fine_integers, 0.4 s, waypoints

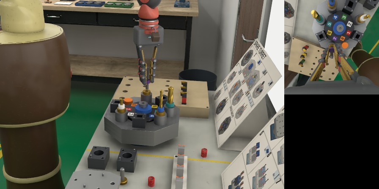R 443 -327 130, 0 0 -100, -100 -4 0, 18. Base. Camera 119 -1421 572, 25 88 -41, 96 -26 2
44281,-32748,12964,-22625,21756,-41,1775,0,0,0

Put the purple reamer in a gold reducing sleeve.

44224,-32659,12757,-22619,21757,-53,938,2,0,1
